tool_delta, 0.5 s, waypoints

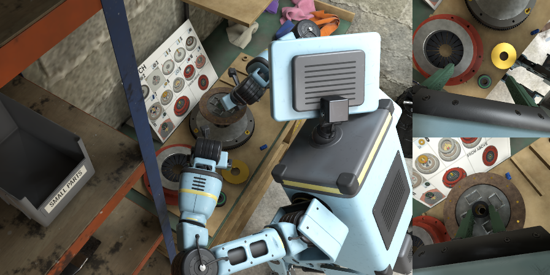R 69 1077 906, -34 83 45, 80 0 60, 31. L 12 1065 629, 4 94 34, 99 0 -11, 110. Base. Camera 1237, 0 82 57, 100 0 0

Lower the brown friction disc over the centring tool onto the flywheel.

R496499505500501500469 L500501500
